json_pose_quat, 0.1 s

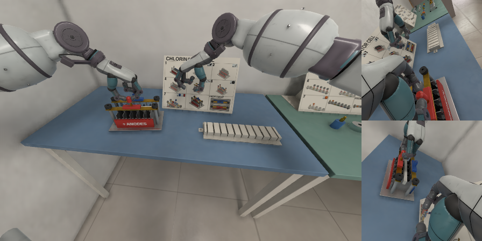R 753 184 173, 0 -1 -100, 3 100 -1, 20, tips 25 31 134, 26 87 135, 9 54 93. L 603 413 153, 0 0 -100, -58 82 0, 6, tips 25 -38 133, 27 -73 135, 9 -56 79. Camera 253 31 431, 71 28 -65, 37 -93 0
{"right": {"position": [0.753, 0.184, 0.173], "rotation": [0.002, -0.015, -1.000, 0.003], "gripper": 0.020, "thumb": [0.025, 0.031, 0.134], "index": [0.026, 0.087, 0.135], "middle": [0.009, 0.054, 0.093]}, "left": {"position": [0.603, 0.413, 0.153], "rotation": [0.001, -0.302, 0.953, 0.000], "gripper": 0.006, "thumb": [0.025, -0.038, 0.133], "index": [0.027, -0.073, 0.135], "middle": [0.009, -0.056, 0.079]}}

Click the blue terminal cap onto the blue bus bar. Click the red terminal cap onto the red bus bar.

{"right": {"index": [0.026, 0.086, 0.135]}, "left": {"position": [0.604, 0.415, 0.150], "gripper": 0.000, "thumb": [0.026, -0.045, 0.131], "index": [0.028, -0.066, 0.131], "middle": [0.009, -0.055, 0.079]}}
